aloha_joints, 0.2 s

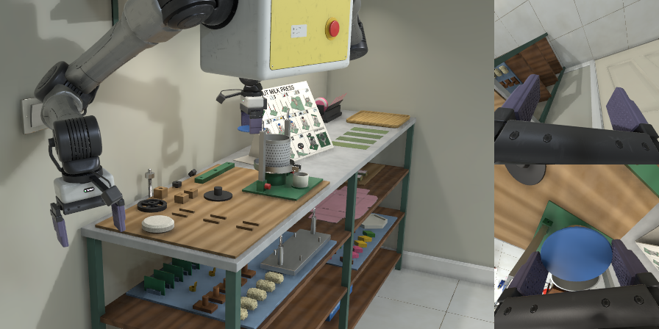R joints 43 62 -66 88 70 -71 -33, 475 -450 209, -1 0 -100, 85 -53 -1, 89. L joints 59 7 133 135 133 91 8, 56 447 228, -1 -9 -100, 30 95 -9, 94. Torso joints 631. Base. Camera -874 1055 668, 65 -71 -28, -74 -67 2
[1.023, 0.129, 2.320, 2.349, 2.316, 1.582, 0.136, 1.00, 0.752, 1.077, -1.156, 1.528, 1.215, -1.242, -0.583, 0.94, 0.631, 0.000, 0.000, 0.000]

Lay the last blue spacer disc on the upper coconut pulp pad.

[1.023, 0.129, 2.319, 2.349, 2.316, 1.581, 0.136, 1.00, 0.695, 1.170, -1.147, 1.548, 1.253, -1.178, -0.671, 0.84, 0.631, 0.000, 0.000, 0.000]
